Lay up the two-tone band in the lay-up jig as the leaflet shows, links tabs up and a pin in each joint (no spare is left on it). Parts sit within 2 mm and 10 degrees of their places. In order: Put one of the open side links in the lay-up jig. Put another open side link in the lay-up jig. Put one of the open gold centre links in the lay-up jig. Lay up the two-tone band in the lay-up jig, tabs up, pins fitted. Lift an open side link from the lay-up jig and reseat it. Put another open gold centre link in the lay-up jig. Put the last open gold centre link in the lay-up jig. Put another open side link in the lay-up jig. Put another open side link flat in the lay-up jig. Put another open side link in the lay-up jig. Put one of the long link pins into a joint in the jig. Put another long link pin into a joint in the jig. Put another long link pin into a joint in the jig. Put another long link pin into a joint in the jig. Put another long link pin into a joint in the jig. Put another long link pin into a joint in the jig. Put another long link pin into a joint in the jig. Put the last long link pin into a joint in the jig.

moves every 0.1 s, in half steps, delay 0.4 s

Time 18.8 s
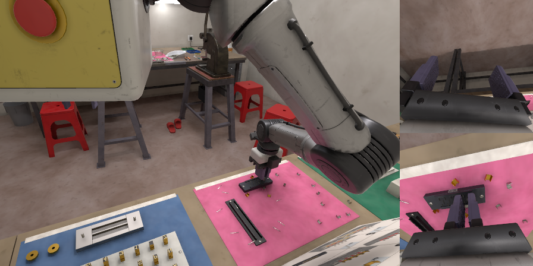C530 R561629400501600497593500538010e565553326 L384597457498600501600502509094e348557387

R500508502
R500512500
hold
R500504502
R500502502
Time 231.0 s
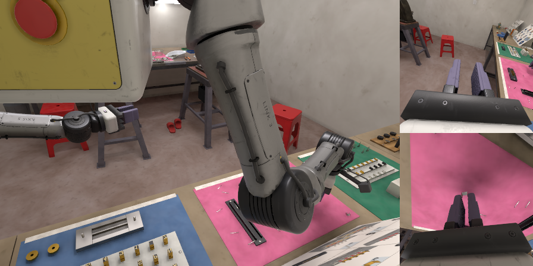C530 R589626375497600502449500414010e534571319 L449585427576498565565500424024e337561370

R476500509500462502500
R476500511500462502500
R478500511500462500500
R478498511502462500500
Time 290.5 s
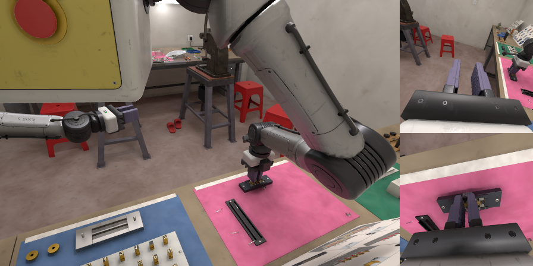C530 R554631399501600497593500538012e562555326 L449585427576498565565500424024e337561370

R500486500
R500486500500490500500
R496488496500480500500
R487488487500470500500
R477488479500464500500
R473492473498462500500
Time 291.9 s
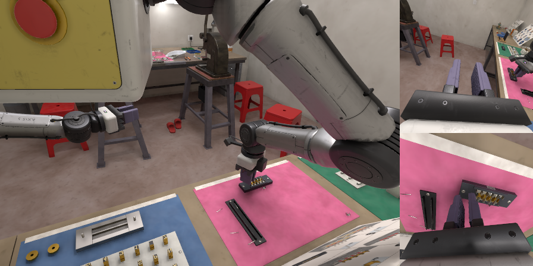C530 R546627391503600497564500577012e570547323 L449585427576498565565500424024e337561370

R469502469500462500500
R469502471500462500500
R471502471498460500500
R469504471498460502500
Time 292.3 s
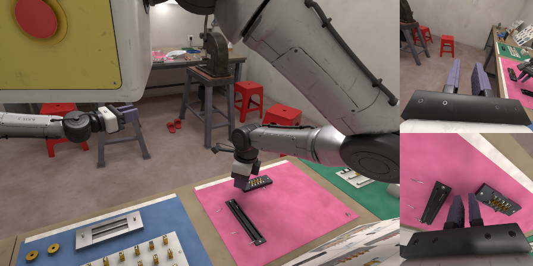C530 R539627386504600498539500592012e572544323 L449585427576498565565500424024e337561370

R469504471500462502500e500500498
R471504471500462500500
R469506469500462500500
R471508471500462500500
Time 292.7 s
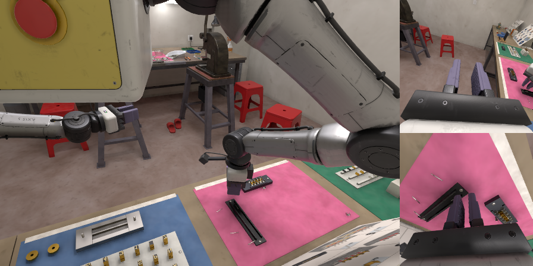C530 R532627380504600499511500599012e574542324 L449585427576498565565500424024e337561370

R471510471500462500500
R475514475500462500500
R479516481500462500500
R490514490500466500500
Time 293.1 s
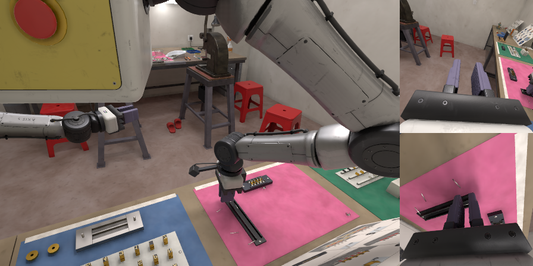C530 R525628375504600500482500598012e574542324 L449585427576498565565500424024e337561370

R496512496500474500500
R500510500
R498510500500496500500
R498508500
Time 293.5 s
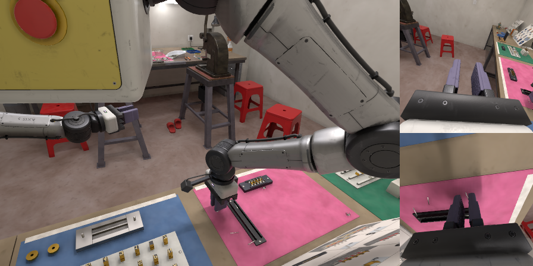C530 R519631370504600502455500589012e573544326 L448585427576498565565500424024e337561370

R500506500
hold
hold
hold
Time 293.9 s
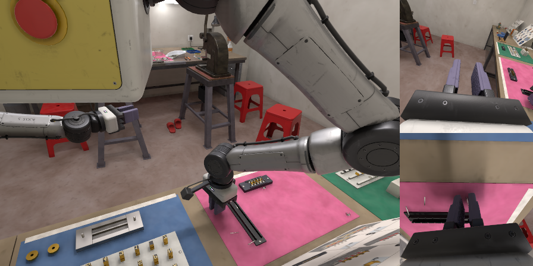C530 R518633370504600502444500583012e573545327 L449585427576498565565500424024e337561370

R500504500
R500508500
R500510500
R500508500
R500506500
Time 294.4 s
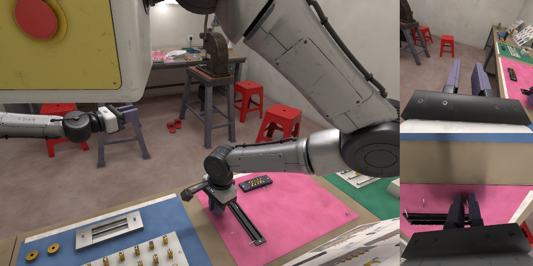C530 R518634370504600502444500583012e573545327 L449585427576498565565500424024e337561370

R500504500
hold
R498502500
hold
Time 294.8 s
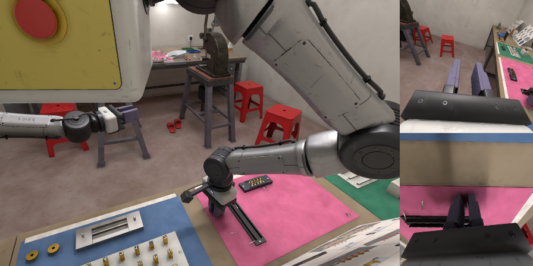C530 R518636370504600502444500583012e572546327 L449585427576498565565500424024e337561370

R500500500
R500500500500500500497
R500500500
hold
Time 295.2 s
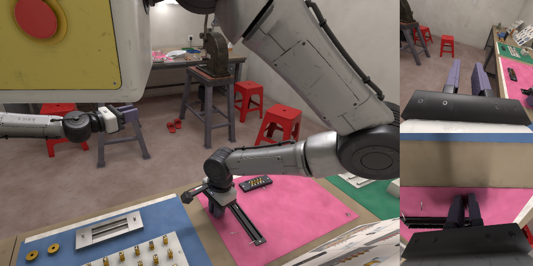C530 R518637370504600502444500583012e572546327 L449585427576498565565500424024e337561370

R500500500500500500507
R500500500500500500497
hold
hold
R500500500500500500497
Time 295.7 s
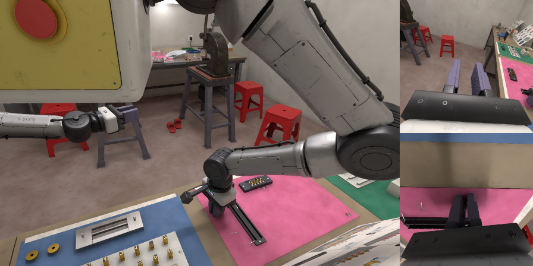C530 R518637370504600502444500583007e572546327 L449585427576498565565500424024e337561370

hold
R500500500500500500497
hold
hold
R500500500500500500507
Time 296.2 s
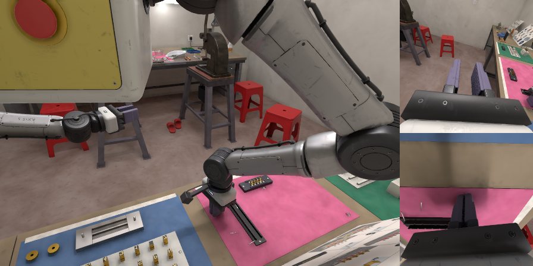C530 R518637370504600502444500583001e572546327 L449585427576498565565500424024e337561370

R500500500500500500490
hold
hold
R500488500
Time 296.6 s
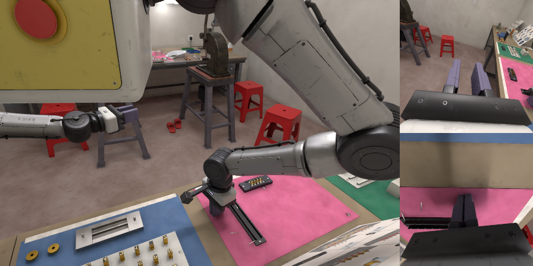C530 R518637370504600502444500583001e572546327 L449585427576498565565500424024e337561370

R500476500500502500500
R502476500500510500500
R504482502500520500500e501494486
R508482508500530500500
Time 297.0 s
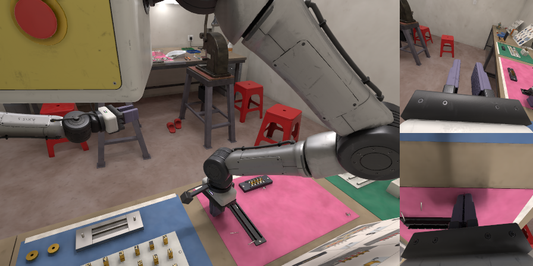C530 R518636370504600502444500583001e572546327 L449585427576498565565500424024e337561370

R515480515500536500500
R523482523500538500500
R529488527500538500500
R529494529500538500500
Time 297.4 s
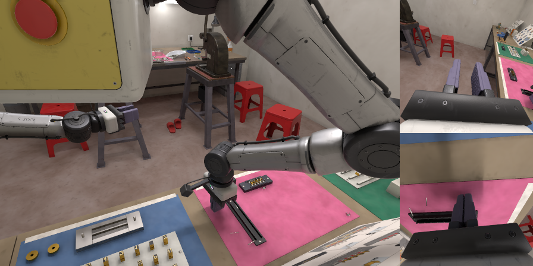C530 R518632370504600502453500588001e573544326 L449585427576498565565500424024e337561370

R529496529500538500500
R529496529500538500500e496502492
R529496529500538500500
R529498529500540500500
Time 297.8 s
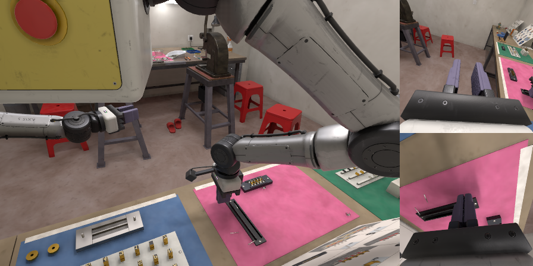C530 R524628375504600501480500598001e574542325 L449585427576498565565500424024e337561370

R529500529500540500500
R529500529500538500500
R529498529500538500500
R531498529500538500500
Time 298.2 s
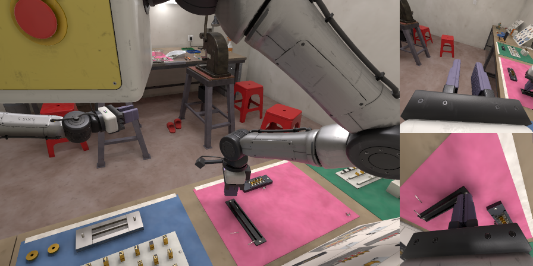C530 R531627380504600499509500600001e574542323 L449585427576498565565500424024e337561370

R531500531500538500500
R529502531500538498500
R529500529500538498500e482520497
R529500527500540500500
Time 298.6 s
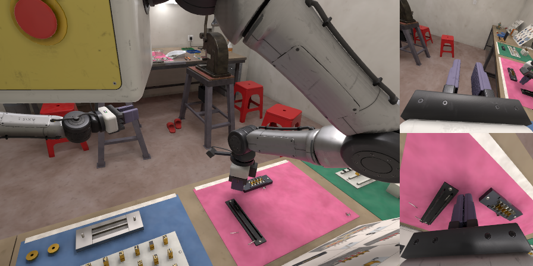C530 R538627385503600498537501593001e572544323 L449585427576498565565500424024e337561370

R529502529502540500500
R529502529502538500500
R527502529500538500500
R527504527500538500500
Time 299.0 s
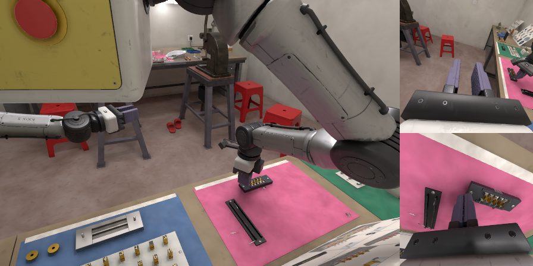C530 R544627391503600497562501578001e570547323 L449585427576498565565500424024e337561370

R523506523500538500500
R515506513500532500500
R506506506500526500500
R504508502500514498500
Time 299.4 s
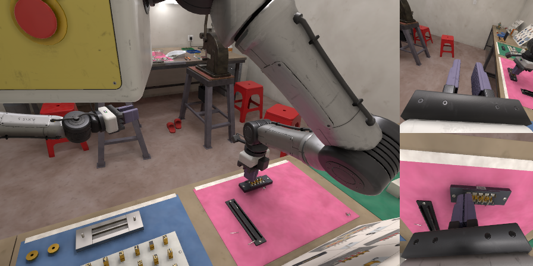C530 R550628396502600497582500557001e566551324 L449585427576498565565500424024e337561370

R502508500
R500506500
R500504500
hold
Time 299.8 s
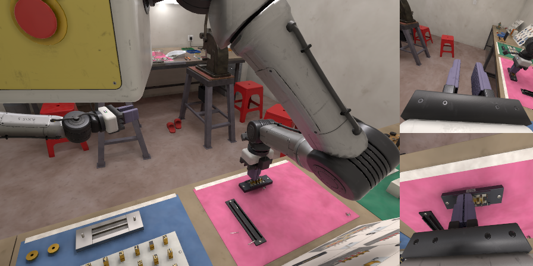C530 R553629398501600496593501538001e563554324 L449585427576498565565500424024e337561370

hold
hold
R500504502
R498506502
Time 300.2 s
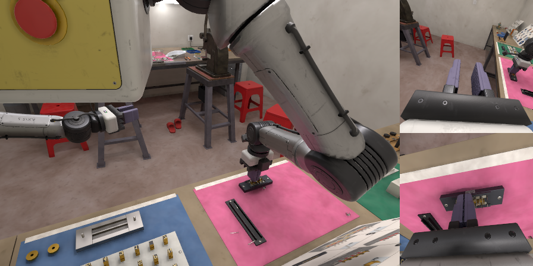C530 R553630398502600496593500538001e562555325 L449585427576498565565500424024e337561370

R498506500
hold
hold
hold
hold
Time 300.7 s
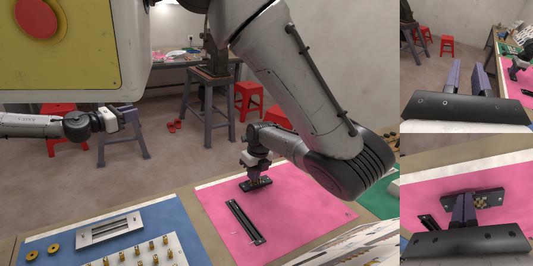C530 R553631398502600496593500538001e562556325 L449585427576498565565500424024e337561370

hold
hold
hold
R500500500500500500514
R500500500500500500511
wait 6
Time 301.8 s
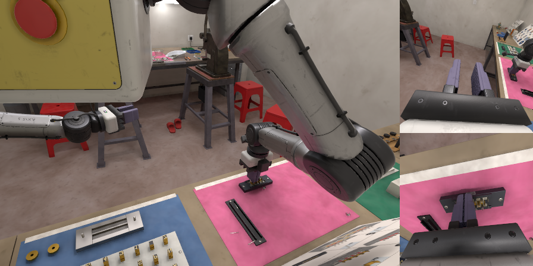C530 R553631398502600496593500538004e562556325 L449585427576498565565500424024e337561370

R500492500
R500486500
R498484494500490500500
R493484484500476502500
R482486465500466500500
R474488449500464500500
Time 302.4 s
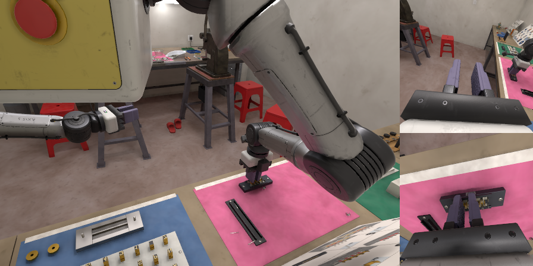C530 R553631398502600496593500538012e562556325 L448585427576498565565500424024e337561370

R467494437498462500500
R465496433500460500500
R465498431500462500500e510470464
R467500429500462500500
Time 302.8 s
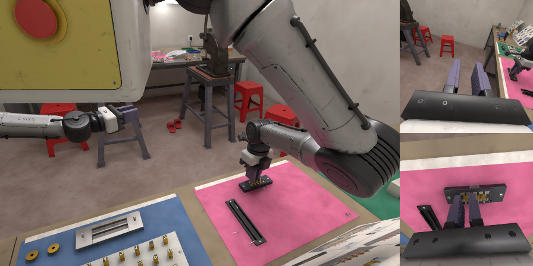C530 R551627395502600497586500551012e566551323 L449585427576498565565500424024e337561370

R467504431500462500500
R467504433500460502500
R465506433500460502500
R467506431500462500500
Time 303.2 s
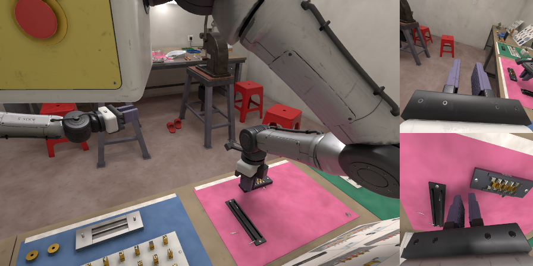C530 R544626382503600497568500573012e569544315 L449585427576498565565500424024e337561370

R465506429498462500500
R467508433498462500500e497486478
R469514441500462500500
R472518449500462500500
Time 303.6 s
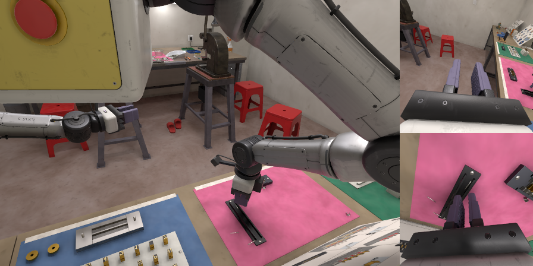C530 R537627368503600498544500590012e571538310 L449585427576498565565500424024e337561370

R483520469500466500500
R495516488500472500500
R502514498500484500500
R500512500
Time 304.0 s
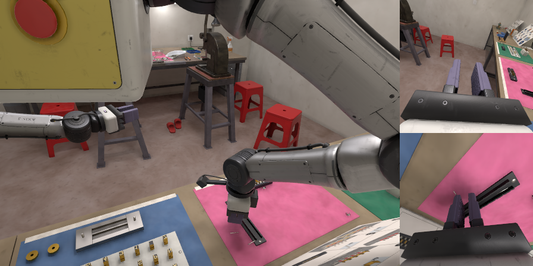C530 R530629355504600499517500599012e571535305 L449585427576498565565500424024e337561370

R498508500
R498504500500500500500
R500502500
hold
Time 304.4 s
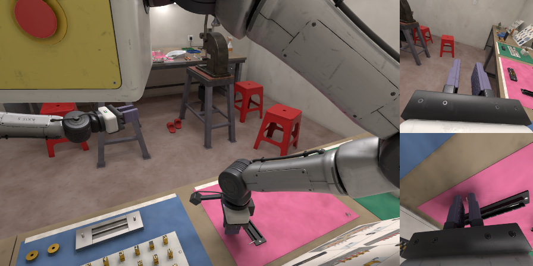C530 R527633351504600500496500600012e571536307 L449585427576498565565500424024e337561370

hold
R500504500
R502508500
R502510500
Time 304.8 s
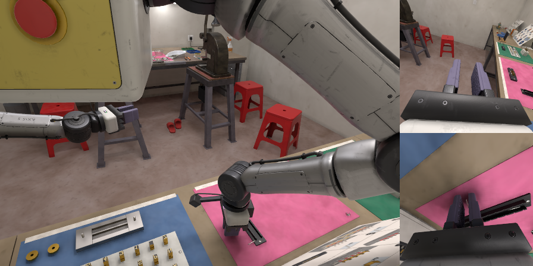C530 R527634351504600500496500600012e571537307 L449585427576498565565500424024e337561370

R500508500
R500506500
R500504500
hold
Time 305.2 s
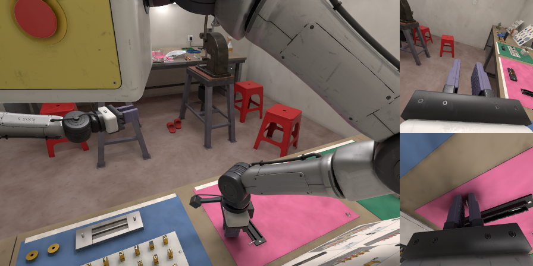C530 R527635351504600500496500600012e570537307 L449585427576498565565500424024e337561370

hold
R500500500
R500500500500500500497
R500500500500500500507
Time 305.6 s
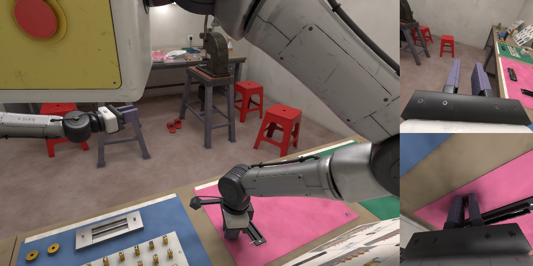C530 R527636351504600500496500600012e570538307 L449585427576498565565500424024e337561370

hold
R500500500500500500497
R500500500500500500497
hold
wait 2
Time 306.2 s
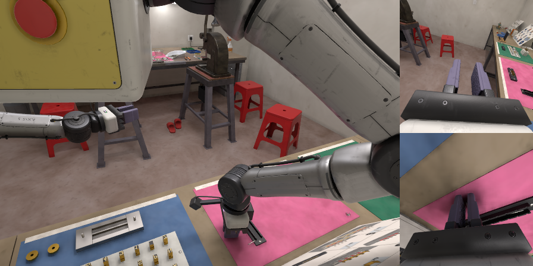C530 R527636351504600500496500600009e570538307 L449585427576498565565500424024e337561370

R500500500500500500497
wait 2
R500500500500500500507
hold
R500500500500500500490
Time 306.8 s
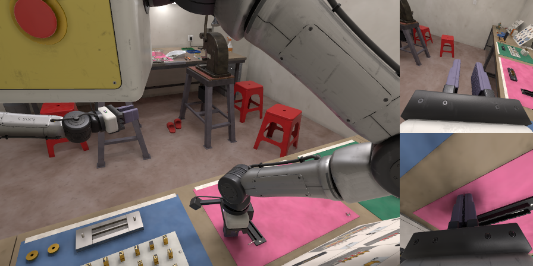C530 R527637351504600500496500600002e570538307 L449585427576498565565500424024e337561370

hold
hold
R500488500500500500507
R500476500500502500500
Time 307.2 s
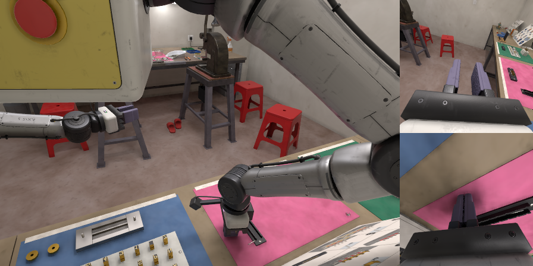C530 R527637351504600500496500600001e570538307 L449585427576498565565500424024e337561370

R502472502500512500500
R504474508500522500500
R513478525500532500500
R522480545500538500500
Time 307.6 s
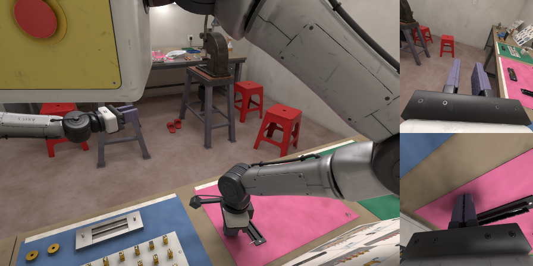C530 R527635351504600500496500600001e570537307 L448585427576498565565500424024e337561370

R531486561500540500500
R531490567500538500500e497516514
R531494567500538500500
R531496567500538500500
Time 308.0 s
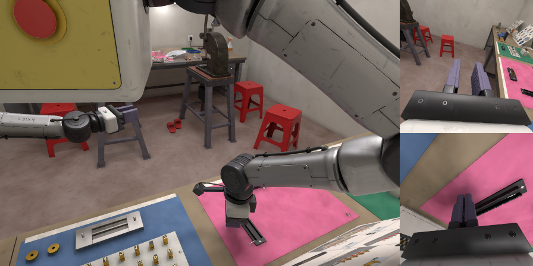C530 R529629354504600499514500599001e571535306 L448585427576498565565500424024e337561370

R533498569500538500500
R535498569500538500500
R533500567500538500500
R533502567500540500500
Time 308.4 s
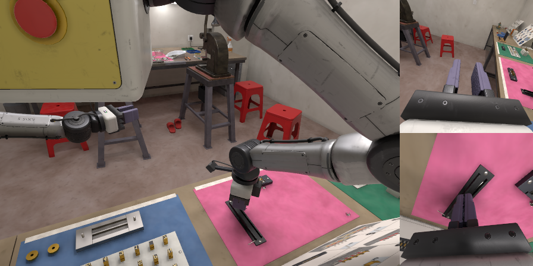C530 R536627367503600498542500591001e571537309 L448585427576498565565500424024e337561370

R533502569500540500500
R533502569500538500500e479538531
R531502563500538498500
R524506553500538498500
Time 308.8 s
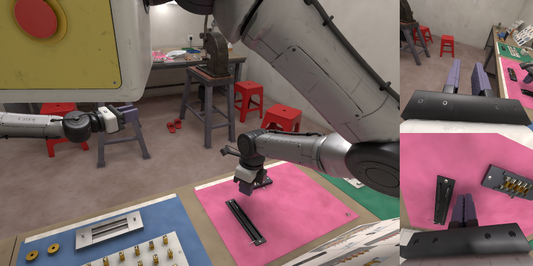C530 R544627381502600497566501575001e569543314 L449585427576498565565500424024e337561370

R516506535500534500500
R509508520502528500500
R504508508502516498500
R500510502
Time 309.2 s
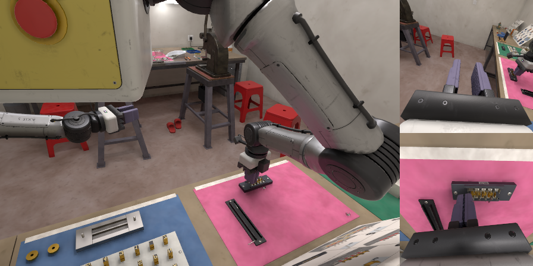C530 R550628394502600496585501552001e565551321 L449585427576498565565500424024e337561370

R500508500500500500500
R500506500
hold
hold
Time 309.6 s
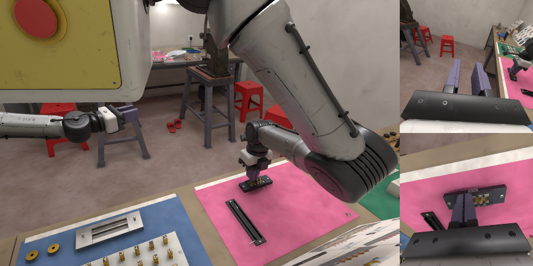C530 R552630398501600497593500537001e562555324 L449585427576498565565500424024e337561370

hold
R500500500
R500502500
R500504500
hold
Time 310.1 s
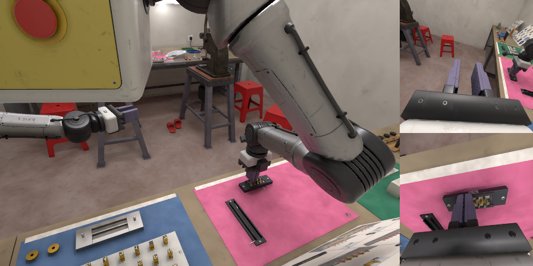C530 R552631398501600497593500538001e561556324 L449585427576498565565500424024e337561370

R500502500
hold
hold
hold
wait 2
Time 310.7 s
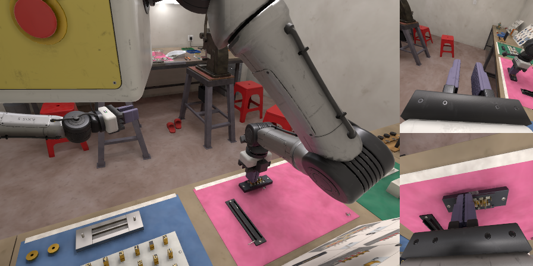C530 R552631398501600497593500538001e561556324 L449585427576498565565500424024e337561370

R500500500500500500514
R500500500500500500511
hold
hold
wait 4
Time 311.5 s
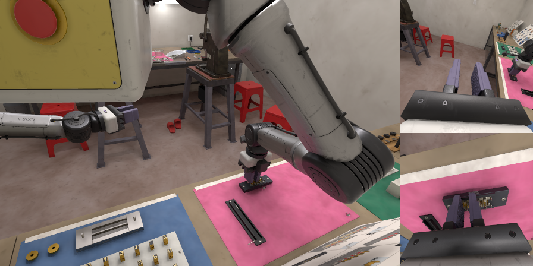C530 R552631398501600497593500538015e561556324 L449585427576498565565500424024e337561370

R500492500
R500486500
R500484496500492500500
R498484490500480500500
R493486474498470500500
R488488460500466500500
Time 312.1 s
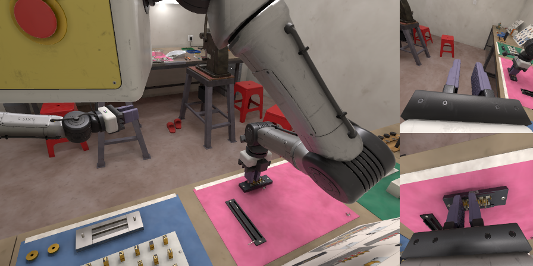C530 R552630398501600497593500538012e561556324 L448585427576498565565500424024e337561370

R488492448500464500500
R488496444500464500500
R486496445500464500500
R485496443500464500500
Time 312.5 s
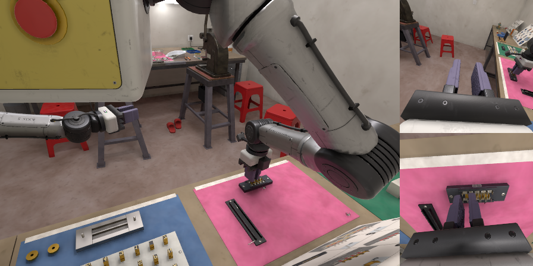C530 R551627394502600496585500552012e565552323 L449585427576498565565500424024e337561370

R485498443500464500500e517466473
R487502442498464500500
R485502443498464502500
R488500444500464502500
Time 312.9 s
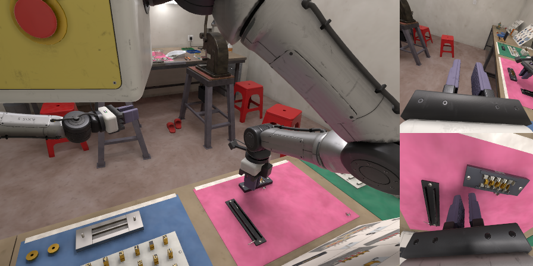C530 R548626383503600497568500573012e570544317 L449585427576498565565500424024e337561370

R487502442500464500500
R487502442500464500500
R488502444500464500500
R488504444500464500500
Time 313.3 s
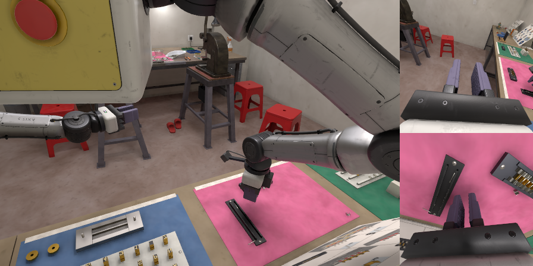C530 R545626372503600498546501589012e574536312 L448585427576498565565500424024e337561370

R486506445500464500500e501480486
R485506443500464500500
R485508443500464500500
R488510446500464500500
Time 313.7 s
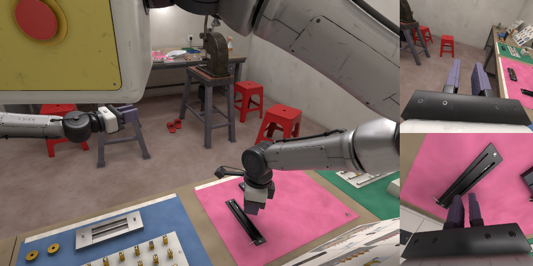C530 R542626361504600499521500598012e577529310 L449585427576498565565500424024e337561370

R490514452500464500500
R490518460500466500500
R493516478500470500500
R498514492500476500500
